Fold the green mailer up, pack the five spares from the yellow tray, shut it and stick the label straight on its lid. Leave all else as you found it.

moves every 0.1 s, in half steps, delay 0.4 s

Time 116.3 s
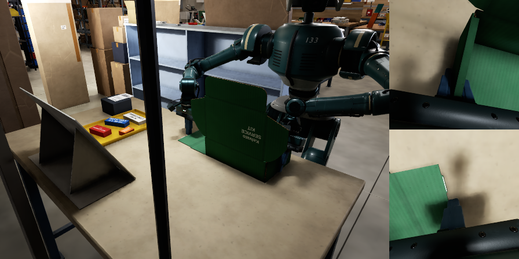C526 R495634510501600498428502570000e502580585 L570631435474592471427500568013e650562419

R515464483479500478500
R510474488486500485500
R499494499
R486514511
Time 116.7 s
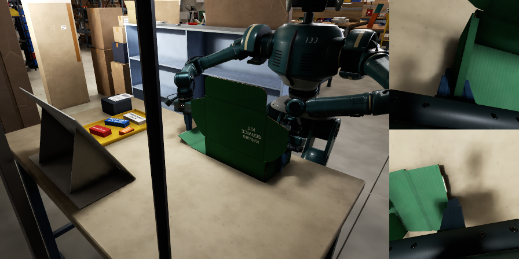C526 R496627509515598485429521568000e502577591 L570631435473592471427500568013e650562419

R481532515503500503500
R481544515505500506500
R486540511506500503500
R493528504504500502500
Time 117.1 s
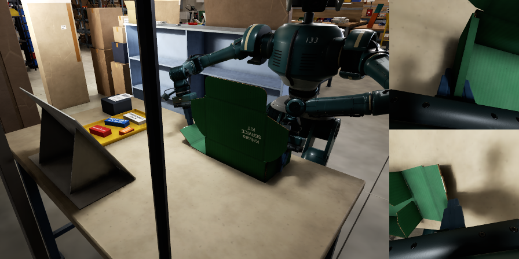C526 R496623509523595478432532566000e502576593 L570631435473592472427500568013e650562419

R497516500
R499508499
hold
hold
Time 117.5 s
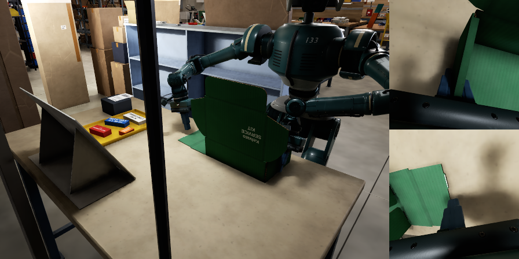C526 R493631511520596481431528566000e503577594 L570631435473592471427500568013e650562419

R502500496501500501514
R504500493503500503528
R506500489505500506500
R509500486507500507531
